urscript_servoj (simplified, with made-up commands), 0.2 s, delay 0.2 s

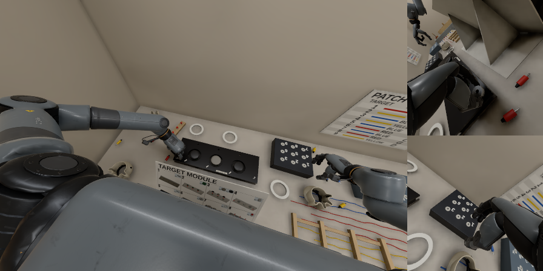R joints 37 104 -89 118 -2 -17 101, 451 -399 177, 0 1 -100, 100 2 0, 52, tips 17 12 124, 27 81 124, 6 81 125, -13 40 67. L joints 39 75 -78 107 114 -43 -89, 376 250 66, 0 0 -100, 24 97 0, 14, tips 16 -25 123, 25 -66 124, 6 -45 64, -14 -43 56. Torso joints 814. Base. Head 17 57. Camera 117 21 756, 52 16 -84, 29 -96 0
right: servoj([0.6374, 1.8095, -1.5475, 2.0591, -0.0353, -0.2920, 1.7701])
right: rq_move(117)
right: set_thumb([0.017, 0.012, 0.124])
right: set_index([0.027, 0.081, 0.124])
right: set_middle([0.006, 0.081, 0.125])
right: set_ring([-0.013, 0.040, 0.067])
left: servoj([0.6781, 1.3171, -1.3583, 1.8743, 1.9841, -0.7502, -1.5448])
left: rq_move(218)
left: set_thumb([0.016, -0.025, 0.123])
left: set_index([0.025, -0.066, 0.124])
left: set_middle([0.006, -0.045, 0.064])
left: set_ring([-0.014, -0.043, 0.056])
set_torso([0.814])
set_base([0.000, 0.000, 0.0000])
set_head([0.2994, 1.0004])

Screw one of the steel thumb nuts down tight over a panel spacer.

right: rq_move(118)
right: set_thumb([0.017, 0.013, 0.124])
right: set_ring([-0.013, 0.040, 0.068])
left: servoj([0.6744, 1.3095, -1.3585, 1.8653, 1.9828, -0.7487, -1.5488])
left: rq_move(254)
left: set_thumb([0.020, -0.043, 0.119])
left: set_index([0.023, -0.048, 0.118])
left: set_middle([0.006, -0.044, 0.064])
left: set_ring([-0.013, -0.042, 0.057])
